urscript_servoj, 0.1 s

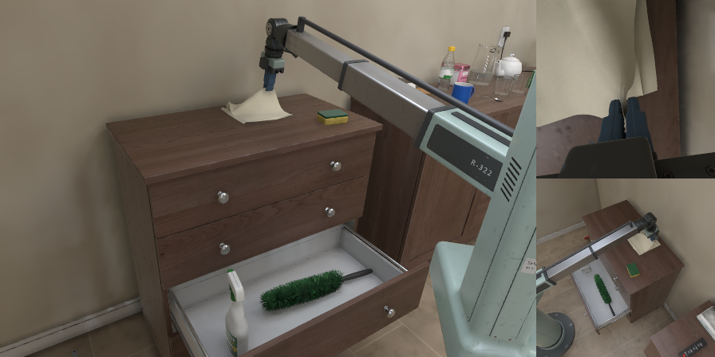R joints -44 101 275 278 0 -88 -91, 831 751 984, 15 16 -98, 69 69 22, 8. Camera -583 432 1355, 86 19 -47, 23 -97 3
servoj([-0.7648, 1.7588, 0.275, 0.278, 0.0070, -1.5357, -1.5902])
rq_move(234)

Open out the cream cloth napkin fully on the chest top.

servoj([-0.7651, 1.7704, 0.264, 0.267, 0.0024, -1.5016, -1.5852])
rq_move(233)
